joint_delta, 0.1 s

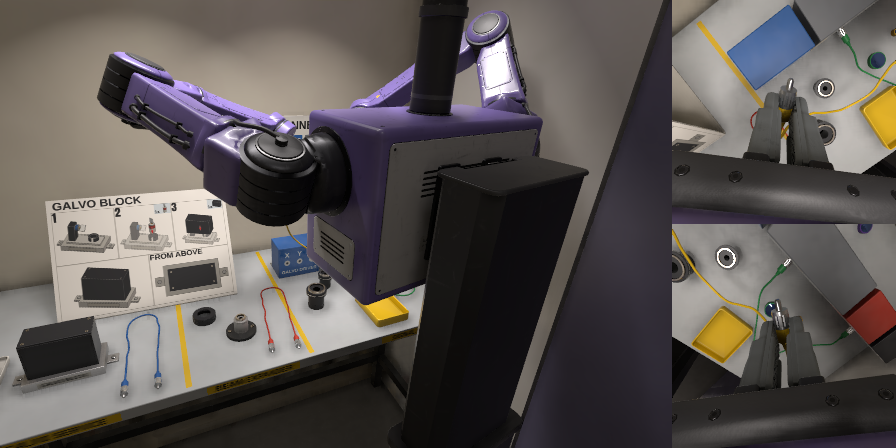R joints 144 27 31 119 105 59 -6, 448 -171 272, 9 -4 -100, 73 -68 9, 12. L joints 112 29 63 108 79 58 7, 493 8 259, 22 -29 -93, -81 -58 -1, 12. Torso joints 838. Base. Camera -374 448 627, 76 -51 -41, -54 -84 5

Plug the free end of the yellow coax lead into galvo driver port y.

R473501478512486455601488 L464444493441511525595488 B500500500
